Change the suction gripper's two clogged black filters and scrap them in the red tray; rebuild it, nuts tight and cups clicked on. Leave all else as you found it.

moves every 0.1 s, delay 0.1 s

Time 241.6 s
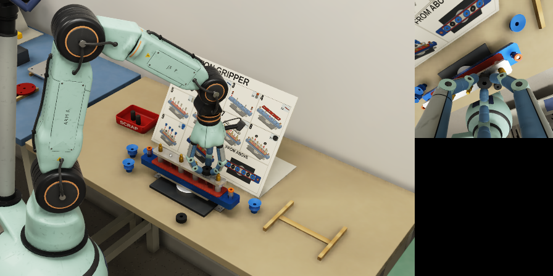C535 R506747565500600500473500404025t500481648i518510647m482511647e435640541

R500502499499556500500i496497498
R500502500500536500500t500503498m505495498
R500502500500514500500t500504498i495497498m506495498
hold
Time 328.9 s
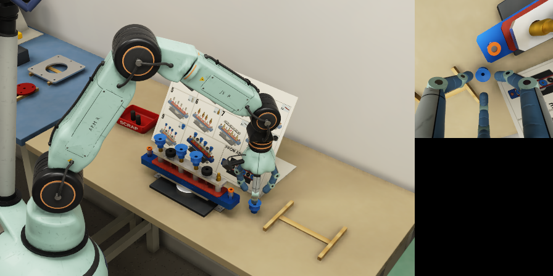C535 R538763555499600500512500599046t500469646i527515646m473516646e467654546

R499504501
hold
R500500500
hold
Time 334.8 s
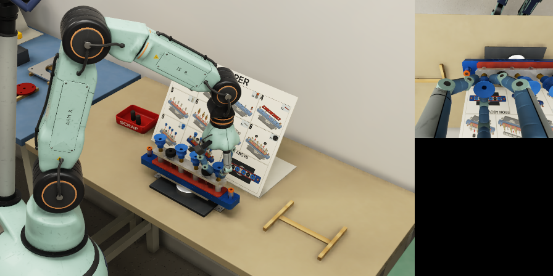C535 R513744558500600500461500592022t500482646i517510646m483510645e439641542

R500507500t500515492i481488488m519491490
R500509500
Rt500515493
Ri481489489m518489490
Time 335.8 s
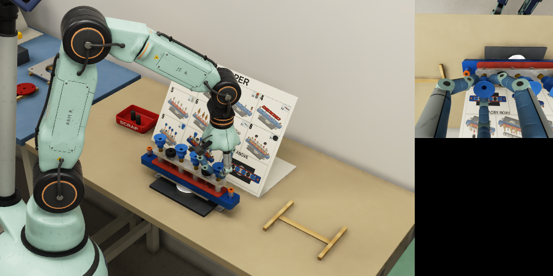C535 R513745558500600500461500592023t500481646i517510646m483510645e439641542

Rt500512495i485492493m514492493
Rt500504498i495497498m505497498
Rt500499500i501500500m499500500
Rt500497500i503501500m497501500
Rt500495500i504502500m496502500
Rt500491500i507504500m492504500
Rm494504501
hold
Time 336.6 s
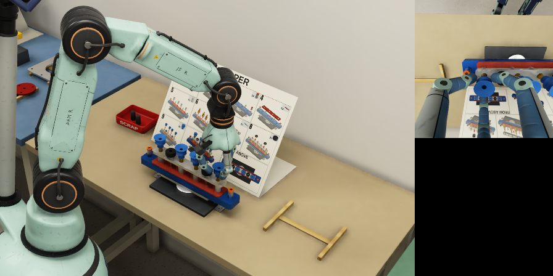C535 R513744558500600500461500592033t500475646i522512646m479512645e439641542

hold
hold
hold
R500490500
R499478501t500493500i506504500m494503500
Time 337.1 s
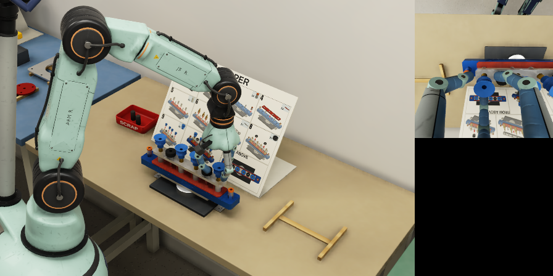C535 R513744558500600500461500592043t500470646i526514646m475515646e439641542

R494465502t500492500i507505500m492504500
R489456505
R483455507
R480459508
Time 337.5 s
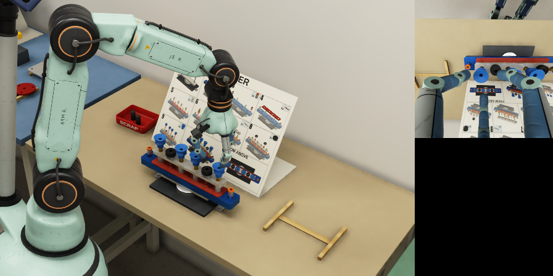C535 R511730559500600500461500592057t500463646i532518646m468518646e431639540

R484470507
R489480505
R495490503
hold
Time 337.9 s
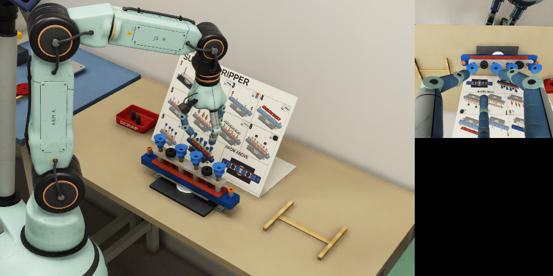C535 R504716562500600500462500592060t500463646i533519646m467519646e423638537

R500500500500500500500
hold
hold
hold
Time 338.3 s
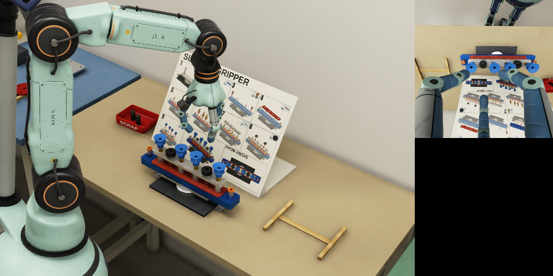C535 R504715563500600500462500592060t500463646i533519646m467519646e422638537

hold
hold
hold
hold
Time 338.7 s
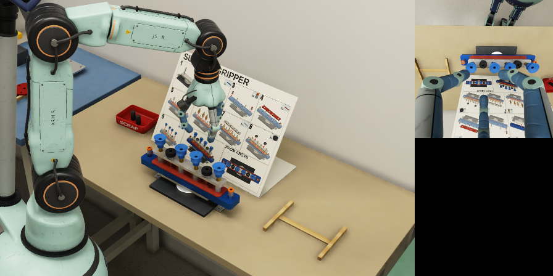C535 R504716563500600500462500592060t500463646i533519646m467519646e422638537

done
